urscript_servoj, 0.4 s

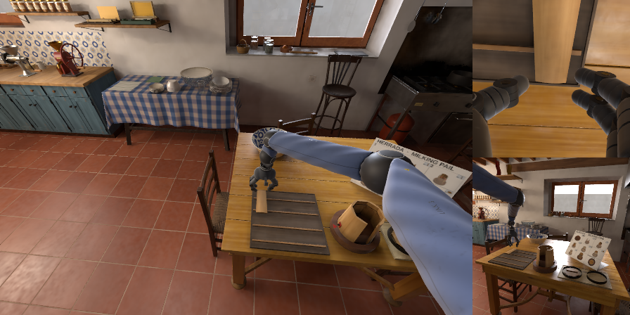R joints 75 2 -101 61 -68 -12 43, 859 140 874, 10 3 -99, -26 97 1, 55, tips 0 -40 177, 15 38 178, -15 38 178. Torso joints 914. Base. Camera 138 27 1737, 70 26 -66, 35 -94 0
servoj([1.3025, 0.0412, -1.7573, 1.0722, -1.1885, -0.2132, 0.7554])
rq_move(162)
set_thumb([0.000, -0.040, 0.177])
set_index([0.015, 0.038, 0.178])
set_middle([-0.015, 0.038, 0.178])
set_torso([0.914])
set_base([0.000, 0.000, 0.0000])

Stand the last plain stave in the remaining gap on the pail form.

servoj([1.2975, 0.0388, -1.7596, 1.0633, -1.1827, -0.2135, 0.7489])
set_index([0.015, 0.039, 0.178])
